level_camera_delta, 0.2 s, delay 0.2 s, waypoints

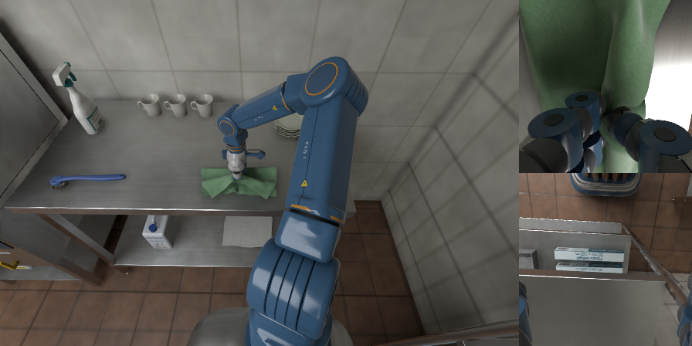R 399 534 -70, 0 100 0, 2 0 100, 115, tips 0 -72 116, 15 70 117, -15 70 117. L -72 667 527, 0 100 -4, -2 -4 -100, 0, tips 0 12 117, 16 -9 120, -15 -10 121. Camera 1635, 0 79 62, 100 0 0

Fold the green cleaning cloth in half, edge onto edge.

R500500500 L500500508499500500500t500493496i500504498m501504498
